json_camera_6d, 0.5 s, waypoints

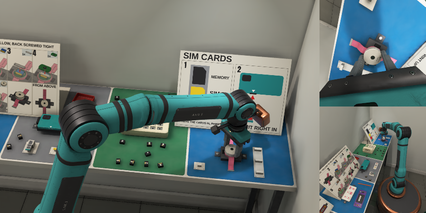R 267 157 1688, -2 72 69, -56 -58 59, 49. Camera 1312, 2 -72 -69
{"arm": {"position": [0.267, 0.157, 1.688], "rotation": [-0.828, 0.377, -0.415, -0.560, -0.579, 0.592], "gripper": 0.049}}

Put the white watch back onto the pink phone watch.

{"arm": {"position": [0.266, 0.158, 1.690], "rotation": [-0.999, 0.005, -0.033, -0.027, -0.693, 0.720], "gripper": 0.043}}
